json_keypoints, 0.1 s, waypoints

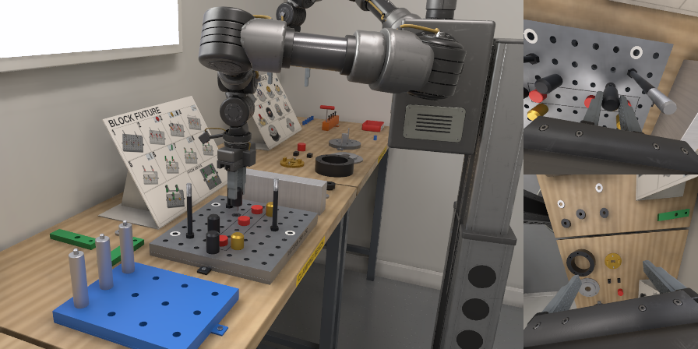R 470 -332 312, 0 0 -100, 100 3 0, 110. L 485 149 93, 0 0 -100, -21 -98 0, 28. Base. Camera 131 1215 514, 25 -92 -32, -96 -27 3
{"right": {"points": [469.8, -331.7, 431.6, 405.0, -333.5, 311.5, 535.0, -330.0, 311.7]}, "left": {"points": [484.6, 149.5, 213.1, 480.0, 126.0, 93.1, 490.0, 172.7, 93.1]}, "base": [0.0, 0.0, 0.000]}

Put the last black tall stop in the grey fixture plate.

{"right": {"points": [469.2, -331.4, 431.7, 404.6, -332.8, 311.5, 534.6, -328.9, 311.9]}, "left": {"points": [485.1, 149.7, 199.7, 482.0, 131.8, 79.8, 489.0, 167.0, 79.7]}}
